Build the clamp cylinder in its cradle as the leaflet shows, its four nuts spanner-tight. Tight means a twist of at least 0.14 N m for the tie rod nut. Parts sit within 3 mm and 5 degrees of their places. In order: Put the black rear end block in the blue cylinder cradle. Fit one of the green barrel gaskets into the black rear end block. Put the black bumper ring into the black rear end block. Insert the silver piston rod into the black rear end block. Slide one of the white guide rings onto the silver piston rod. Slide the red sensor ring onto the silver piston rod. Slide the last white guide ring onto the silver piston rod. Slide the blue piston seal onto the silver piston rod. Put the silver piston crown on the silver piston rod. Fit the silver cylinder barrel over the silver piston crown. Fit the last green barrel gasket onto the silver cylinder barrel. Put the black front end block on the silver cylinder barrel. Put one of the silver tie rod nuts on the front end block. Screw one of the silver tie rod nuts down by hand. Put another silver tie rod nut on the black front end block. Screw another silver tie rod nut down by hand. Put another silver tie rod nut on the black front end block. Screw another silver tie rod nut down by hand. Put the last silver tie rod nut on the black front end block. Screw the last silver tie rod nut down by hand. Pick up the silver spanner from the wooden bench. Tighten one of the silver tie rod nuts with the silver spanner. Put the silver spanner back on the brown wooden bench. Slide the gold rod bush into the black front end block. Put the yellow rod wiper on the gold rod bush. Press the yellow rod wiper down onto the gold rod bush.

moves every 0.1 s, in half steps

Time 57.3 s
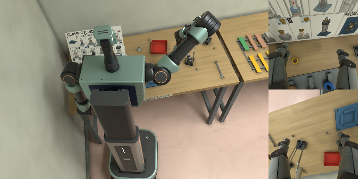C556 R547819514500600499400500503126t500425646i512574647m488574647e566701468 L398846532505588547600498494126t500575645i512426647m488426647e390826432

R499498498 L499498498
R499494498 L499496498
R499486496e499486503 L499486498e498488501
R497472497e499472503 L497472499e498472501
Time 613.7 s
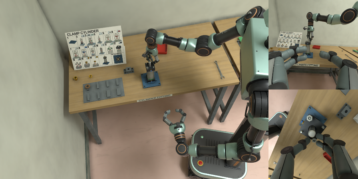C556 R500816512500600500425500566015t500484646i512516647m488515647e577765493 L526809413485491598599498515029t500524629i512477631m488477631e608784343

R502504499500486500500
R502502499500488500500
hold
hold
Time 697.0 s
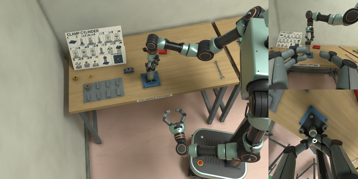C556 R499817503499600500569500572003t500490645i512509646m488510646e578767486 L526809413485491598599498515029t500524629i512477631m488477631e608784343

R503498503500602500500
R503498503500602500500
R503498503500578500500t500507497m500494498
R503498501500552500500t500505497m500495498
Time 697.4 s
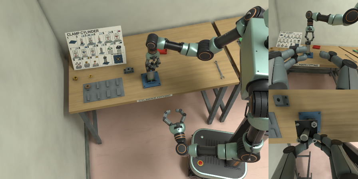C556 R500817505500600500599500517003t500490645i512509646m488509646e578767487 L526809413485491598599498515029t500524629i512477631m488477631e608784343

R504498501500526500500t500502500i500499500m500499500
Rt500499500i500501500m500501500
Rt500498500i500503500m500503500
R502498499t500497500i500504500m500504500
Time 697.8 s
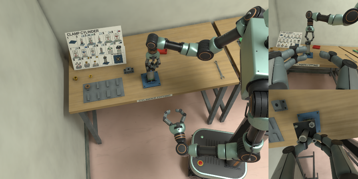C556 R500817505500600500600500510005t500488646i512509646m488511647e578767487 L526809413485491598599498515029t500524629i512477631m488477631e608784343

Rt500497500i500504500m500504500
Rt500497500i500504500
Ri500502500
R502498499501498502500
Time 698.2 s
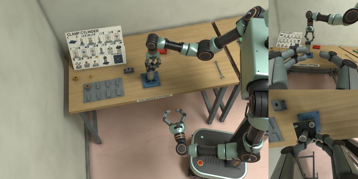C556 R500817505500600500599500510013t500484646i512514646m488514647e578767487 L526809413485491598599498515029t500524629i512477631m488477631e607784343

R502498499500484500500
R502498499500466500500i500501501
R502498499500436500500
R503498497500410500500
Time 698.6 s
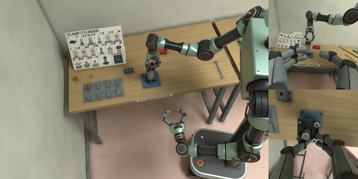C556 R500817504500600500594500535014t500484646i512515647m488514647e578767487 L526809413485491598599498515029t500524629i512477631m488477631e607784343

R505498496500398500500
R506498498501398502500
R504498499500422500500
R502498499500448500500
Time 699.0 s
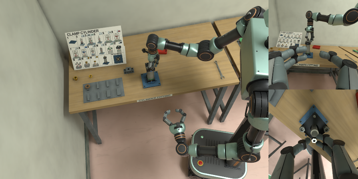C556 R500817503500600500548500588014t500484646i512515647m488514647e579768486 L526809413485491598599498515029t500524629i512477631m488477631e607784343

R502498499500474500500
hold
hold
hold
Rt500505500i500494500m500495500
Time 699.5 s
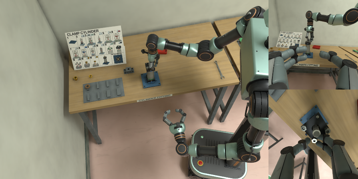C556 R500817503499600500541500591014t500484646i512515647m488514647e579768486 L526809413485491598599498515029t500524629i512477631m488477631e607784343

R502498499
Rt500505500i500494500m500495500
Rt500505500i500493499m500495500
Rt500501499i500498499m500499499
Rt500504498i500497498m500496498
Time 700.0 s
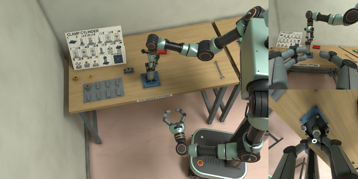C556 R500817503499600500542500591004t500489646i512509647m488510647e578767486 L526809413485491598599498515029t500524629i512477631m488477631e607784343

Rt500507496i500495497m500494497
Rt500509496i500494497m500493497
R502496499500508500500
R502496499500522500500
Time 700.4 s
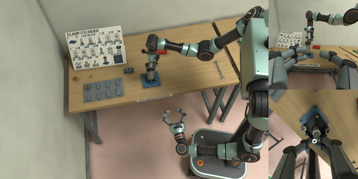C556 R500817503500600500545500589002t500490645i512508646m488510646e578767486 L526809413485491598599498515029t500524629i512477631m488477631e607784343

R502496499500548500500
R503496501501578502500
R503496501501598502500m500493497
R503494501500604500500
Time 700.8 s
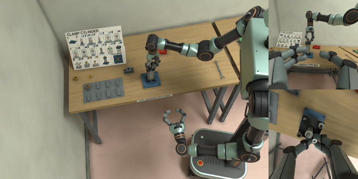C556 R499817504499600501582500557002t500490645i512508646m488509646e579768486 L526809413485491598599498515029t500524629i512477631m488477631e608784343

R503494501500590500500
R503496501500568500500
R504496499500538500500t500504499i500498500m500497499
R504496499t500499500i500500501m500500501
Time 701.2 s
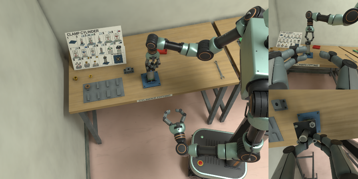C556 R500817505500600501599500510003t500489645i512508646m488509646e578767487 L526809413485491598599498515029t500524629i512477631m488477631e608784343

Rt500499500i500502500m500502500
R504498499500500500500t500498500i500503500m500503500
Rt500497499i500504499m500504499
hold
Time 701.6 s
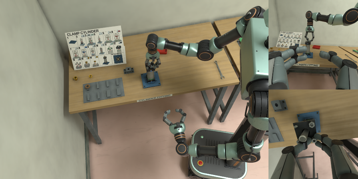C556 R500817505500600501600500510008t500487645i512510646m488512646e578767487 L526809413485491598599498515029t500524629i512477631m488477631e608784343

Ri500503500m500502500
Rt500499500
R502498499500492500500
R500498500500478500500
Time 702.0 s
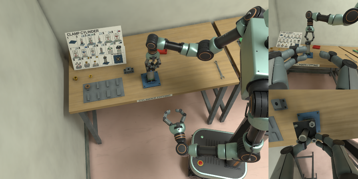C556 R500817504500600501599500514012t500485645i512513646m488514646e578767487 L526809413485491598599498515029t500524629i512477631m488477631e607784343

R500496500501452502500
R501498497501420502500
R503498497500400500500i500501500
R504498499500396500500m500501500
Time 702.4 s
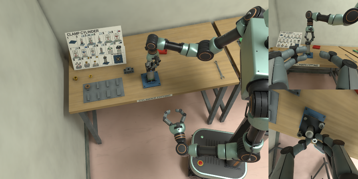C556 R499817503499600501575500566012t500485645i512514646m488514646e578767486 L526809413485491598599498515029t500524629i512477631m488477631e607784343

R504498499500410500500
R504500499500436500500
R502498499500460500500t500499500i500501500
hold
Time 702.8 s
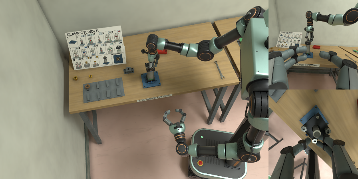C556 R499817503499600500543500590013t500485645i512514646m488515646e578767486 L526809413485491598599498515029t500524629i512477631m488477631e607784343

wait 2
Rt500503500i500496500m500496500
hold
Ri500496500m500496500
Rt500503501i500495500m500501500
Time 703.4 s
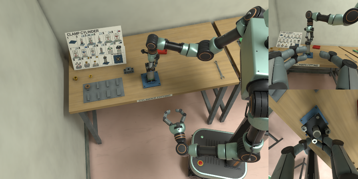C556 R499817503499600500542500591009t500487645i512512646m488513647e578767486 L526809413485491598599498515029t500524629i512477631m488477631e607784343

Rt500503501m500501500
Rt500504500i500495500
Rt500501500i500495500
Rt500503499i500499499m500497499
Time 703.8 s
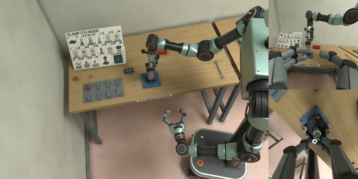C556 R499817503499600500542500591005t500489646i512507647m488514647e578767486 L526809413485491598599498515029t500524629i512477631m488477631e607784343

Rt500506497i500497498m500494498
hold
R503498501500508500500
R503498501500522500500i500497499
R503498501500548500500
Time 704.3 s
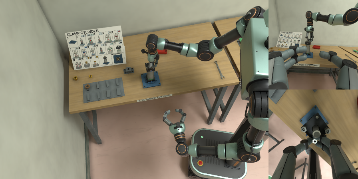C556 R499817503499600500545500589003t500490645i512507646m488512646e578767486 L526809413485491598599498515029t500524629i512477631m488477631e607784343

R503498503500580500500
R501498504500598500500
R503496501500604500500t500506498
R502498499500592500500t500507497i500497498m500495498
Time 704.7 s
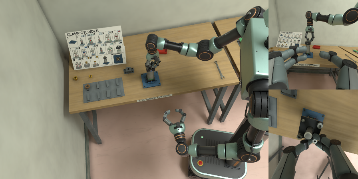C556 R499817504500600501587500550002t500490645i512506646m488512646e578767487 L526809413485491598599498515029t500524629i512477631m488477631e608784343

R504498499500566500500t500508497i500496498m500494498
R504498499500538500500t500504498i500498499m500497499
Rt500499500i500500501m500501500
Rt500498500i500502500m500502500
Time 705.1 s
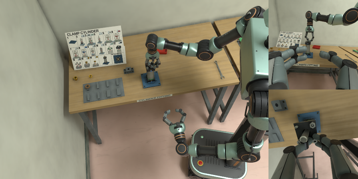C556 R500817505500600501600500510003t500490645i512507646m488512646e578767487 L526809413485491598599498515029t500524629i512477631m488477631e608784343

Rt500497500i500503500m500503500
Rt500496500i500504500m500504500
Rt500497500i500504500
Ri500504500m500501500
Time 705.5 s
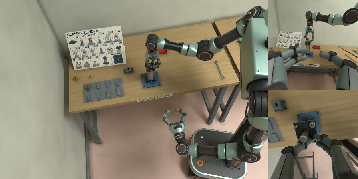C556 R500817505500600501599500510010t500486645i512510646m488516646e578767487 L526809413485491598599498515029t500524629i512477631m488477631e608784343

Rm500499500
R504498499501492502500m500498500
R503498497501478502500
R503498497500452500500i500501501
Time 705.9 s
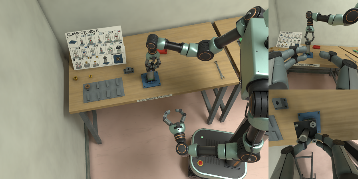C556 R500818504499600501598500517011t500485645i512512646m488515646e579768486 L526809413485491598599498515029t500524629i512477631m488477631e608784343

R503496497500422500500
R503496497500402500500
R504498499500394500500i500499500
R502498499500408500500i500498499
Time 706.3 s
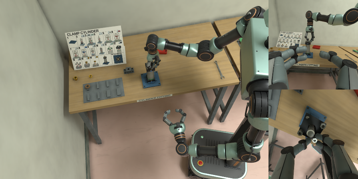C556 R499817503499600501569500573012t500485645i512514647m488514646e579768486 L526809413485491598599498515029t500524629i512477631m488477631e607784343

R502498499500434500500i500497499
R502498499500464500500
R504498501500484500500
Ri500499500
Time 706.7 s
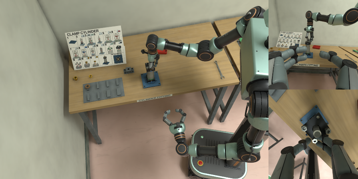C556 R499817503499600500541500591011t500485645i512512646m488514646e578767486 L526809413485491598599498515029t500524629i512477631m488477631e607784343

hold
R502498499t500504500i500496500m500496500
hold
Rt500504500i500496500m500496500
Rt500504500i500495500m500495500
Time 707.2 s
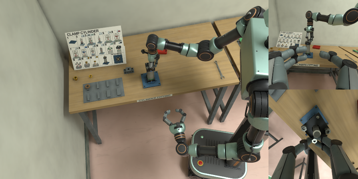C556 R499817503499600500541500591004t500489646i512508647m488511647e578768486 L526809413485491598599498515029t500524629i512477631m488477631e607784343

Rt500499500i500495500m500501500
Rt500502499i500498499m500498499
Rt500506497i500497497m500496497
Rt500508497i500496497m500494498
R502498499500508500500t500506497i500497498m500496498
R502496499500524500500t500505498i500496499m500496499
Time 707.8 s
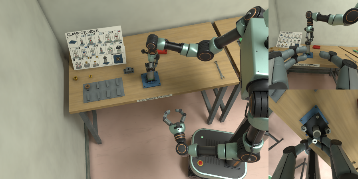C556 R499818503500600500545500589002t500490645i512508646m488511646e578767486 L526809413485491598599498515029t500524629i512477631m488477631e607784343

R501496502500550500500
R501496504500578500500
R501496504501598502500
R501496502501604502500
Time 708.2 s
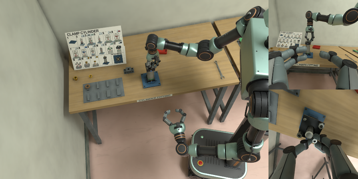C556 R499817504499600501587500549003t500490645i512507646m488511646e578767487 L526809413485491598599498515029t500524629i512477631m488477631e608784343

R503496501500590500500t500506498i500496498m500494498
R502496499500564500500t500507497i500495497m500493497
R502496499500538500500t500503499i500497499m500497499
R502496499500516500500t500500499i500500501m500501500
